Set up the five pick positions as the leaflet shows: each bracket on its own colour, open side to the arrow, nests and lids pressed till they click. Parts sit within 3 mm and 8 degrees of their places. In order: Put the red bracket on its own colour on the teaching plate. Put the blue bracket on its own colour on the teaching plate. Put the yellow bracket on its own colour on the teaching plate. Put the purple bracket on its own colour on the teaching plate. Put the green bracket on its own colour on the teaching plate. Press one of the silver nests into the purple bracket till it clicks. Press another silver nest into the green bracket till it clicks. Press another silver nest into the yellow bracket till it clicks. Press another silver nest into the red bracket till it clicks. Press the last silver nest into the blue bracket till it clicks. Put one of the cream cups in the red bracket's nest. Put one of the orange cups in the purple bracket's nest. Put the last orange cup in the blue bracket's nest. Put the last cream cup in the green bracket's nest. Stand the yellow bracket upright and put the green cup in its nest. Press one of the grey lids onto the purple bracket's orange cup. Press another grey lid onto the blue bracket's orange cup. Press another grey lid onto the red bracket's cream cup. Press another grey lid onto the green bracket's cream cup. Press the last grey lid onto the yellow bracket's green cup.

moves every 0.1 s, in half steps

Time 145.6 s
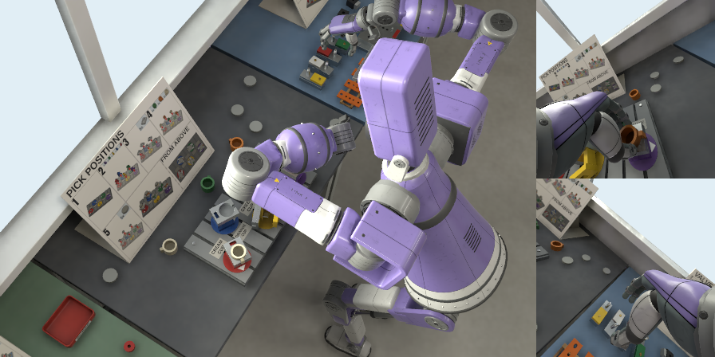C562 R556860542500600500407500537063t515508625i523586625m506586626r490540566e651813516 L523878458500600502596500470031t514478624i524431625m505431625r490457556e489807408

Lt500501500i500499500m500499500
L500496500t500501500i500498500m499499500
Lt500501500i500498500m500498500
L500494500t500502500i500497500m500497500
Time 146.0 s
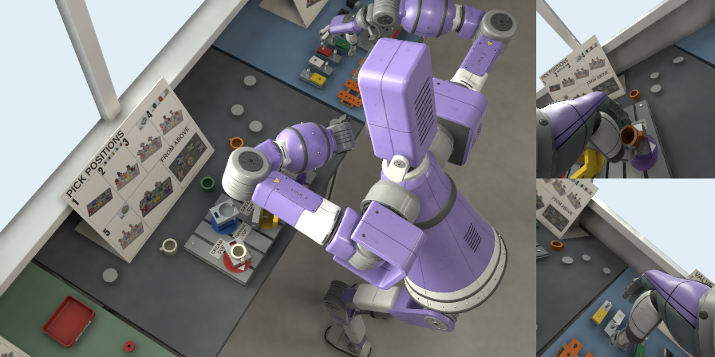C562 R556860542500600500407500537063t515508625i523586625m506586626r490540566e651813516 L523877458500600502595500470036t514480625i524429626m505429626r490457556e489806408

L502484500t500507500i499492500m501491500r500501504
L500474502498498500500t501508500i499491500m501491500r500502506e504478500
L488464507498492500500t501506500r500502508e500472494
L473462517500484500500t501502500e498476492
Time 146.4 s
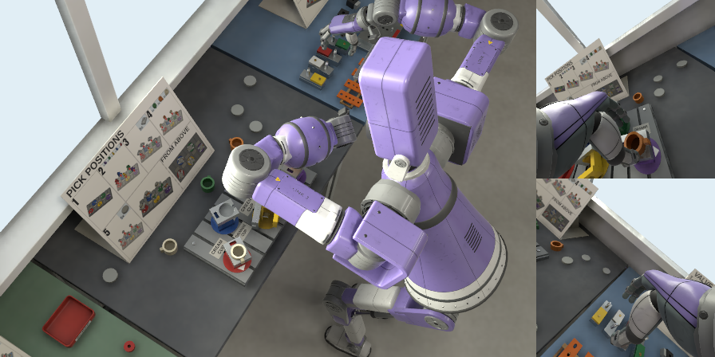C562 R556860542500600500407500537063t515508625i523586625m506586626r490540566e651812516 L522871459500600502597500474053t515488625i523420626m506420626r490459563e489802408

L448478531500468500500r500501504e502492500
L425500546500454500500e505512512
L413520556498446500500e509526522
L413530554498446500500e514530531
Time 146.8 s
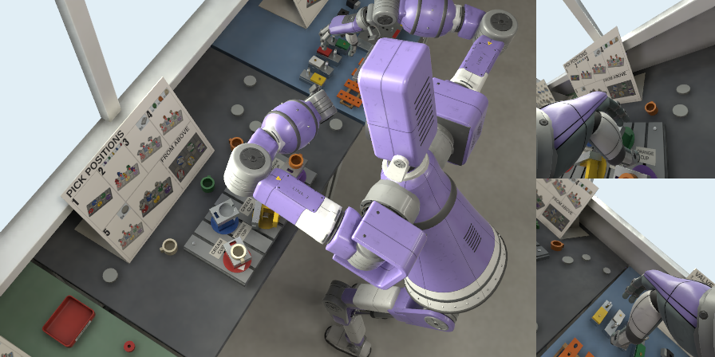C562 R556860542500600500407500537063t515508625i523586625m506586626r490540566e651812516 L506872469500600500600500508053t515488625i523420626m506420626r490460566e490804410

L411532553500444502500e520534537
L413536550500446502500e524538539
L417540550502448500500e530552544
L423544548502454502500e538570546
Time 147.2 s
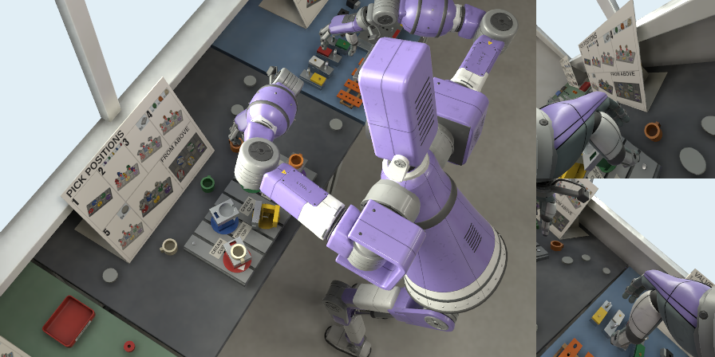C562 R556860542500600500407500537063t515508625i523586625m506586626r490540566e651812516 L488879480501600500589499546053t515488625i523420626m506419626r490460566e495812418

L442548535500464502500e540574542
L465546522500476502500e536560532
L483538511502488502500e521542513
L496528504e510528505
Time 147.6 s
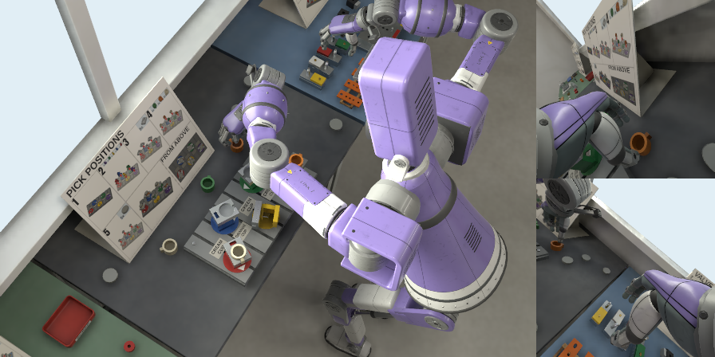C562 R556860542500600500407500537063t515508625i523586625m506586626r490540566e651812516 L481888484501600500580500559053t515488625i523420626m506419626r490460566e503825425

L500516500
L500508500
hold
hold
hold
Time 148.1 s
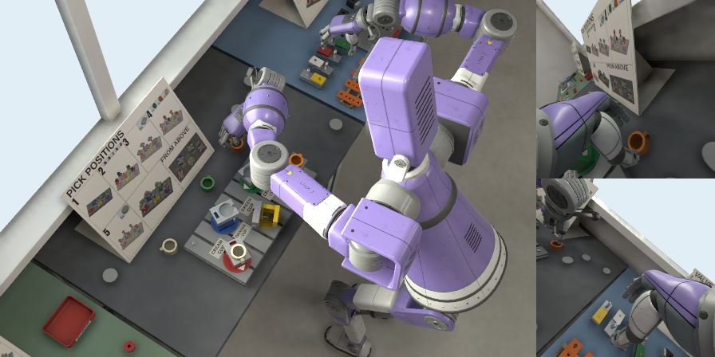C562 R556860542500600500407500537063t515508625i523586625m506586626r490540566e651812516 L481890484500600500581500559053t515488625i523420626m506419626r490460566e503827425

L500516502
L500532502
L502536502
L500532500e510530503
